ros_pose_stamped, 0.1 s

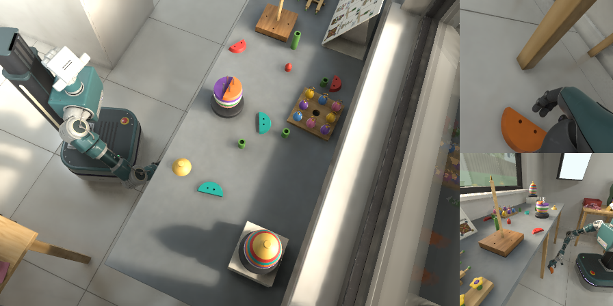R 519 -64 49, -6 -1 -100, 97 23 -6, 64, tips 15 8 124, 23 87 125, 6 87 125, -10 40 66, -21 39 60. Base. Camera 712 -789 2061, 1 38 -93, 100 5 4
pose: {position: {x: 0.5192, y: -0.0640, z: 0.0489}, orientation: {x: -0.621, y: -0.784, z: 0.023, w: 0.020}}
gripper: {position: 0.0641}
thumb: {thumb_x: 0.0149, thumb_y: 0.0075, thumb_z: 0.1241}
index: {index_x: 0.0234, index_y: 0.0866, index_z: 0.1254}
middle: {middle_x: 0.0063, middle_y: 0.0867, middle_z: 0.1251}
ring: {ring_x: -0.0099, ring_y: 0.0403, ring_z: 0.0659}
little: {little_x: -0.0215, little_y: 0.0392, little_z: 0.0600}
base: {forward: 0.0000, left: 0.0000, turn_left: 0.000}

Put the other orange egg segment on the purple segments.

pose: {position: {x: 0.5188, y: -0.0639, z: 0.0477}, orientation: {x: -0.621, y: -0.784, z: 0.023, w: 0.020}}
gripper: {position: 0.0644}
thumb: {thumb_x: 0.0148, thumb_y: 0.0078, thumb_z: 0.1240}
index: {index_x: 0.0233, index_y: 0.0864, index_z: 0.1254}
middle: {middle_x: 0.0063, middle_y: 0.0865, middle_z: 0.1251}
ring: {ring_x: -0.0107, ring_y: 0.0403, ring_z: 0.0659}
little: {little_x: -0.0213, little_y: 0.0393, little_z: 0.0600}
